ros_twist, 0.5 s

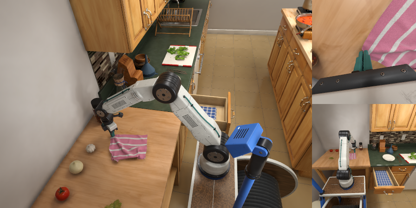R 868 -63 938, 1 0 -100, -83 56 -1, 2. Camera 305 666 1924, 24 -71 -66, -96 -26 -8

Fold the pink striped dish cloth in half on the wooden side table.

twist: {linear: {x: 0.015, y: -0.010, z: 0.000}, angular: {x: 0.00, y: 0.00, z: 0.00}}
gripper: {position: 0.028}
